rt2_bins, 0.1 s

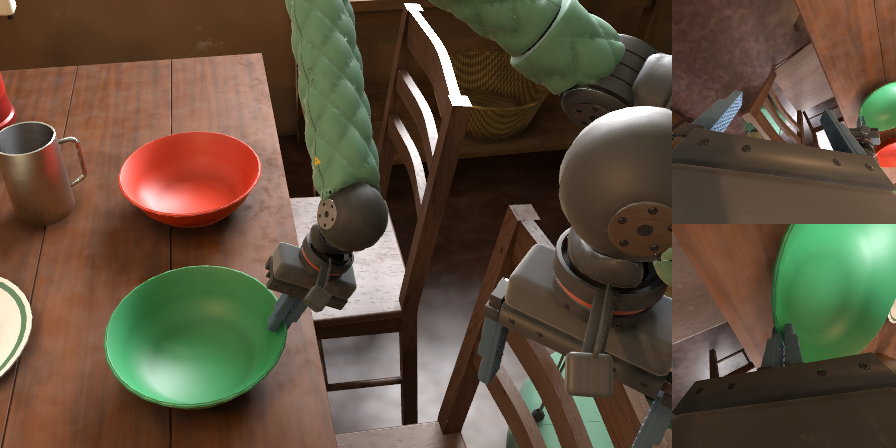R 658 -467 62, 32 -35 -88, 59 -66 47, 4. L 802 -61 370, 0 0 -100, 0 -100 0, 110. Camera 1177 -12 833, -62 -43 -65, -58 81 1

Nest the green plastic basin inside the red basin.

0 128 128 133 128 128 128 255 128 128 128 128 128 128 0
